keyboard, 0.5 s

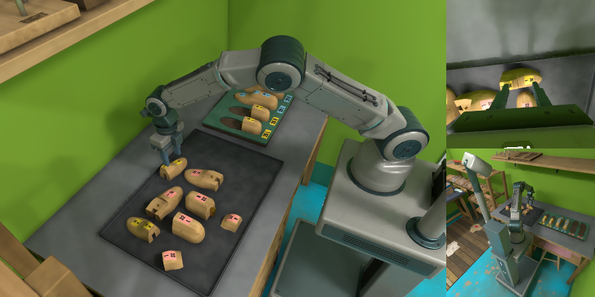R -170 730 693, 0 100 0, 51 0 86, 49. Base. Camera 802, 0 71 71, 100 0 0

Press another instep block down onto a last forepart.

> f8
